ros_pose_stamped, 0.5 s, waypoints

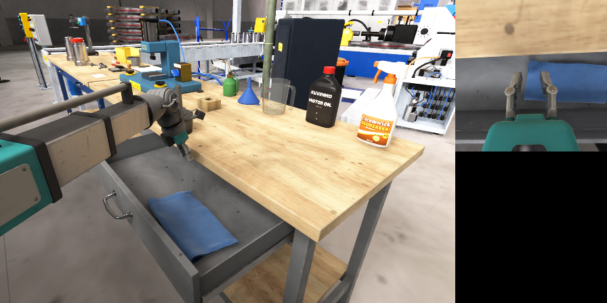R 420 -664 897, 1 -34 -94, -100 0 -1, 28. Camera -212 -296 1277, 68 -58 -45, -64 -77 2
pose: {position: {x: 0.4203, y: -0.6642, z: 0.8972}, orientation: {x: 0.698, y: -0.695, z: 0.125, w: 0.120}}
gripper: {position: 0.0279}

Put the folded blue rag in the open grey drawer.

pose: {position: {x: 0.4202, y: -0.6644, z: 0.7764}, orientation: {x: 0.698, y: -0.695, z: 0.125, w: 0.121}}
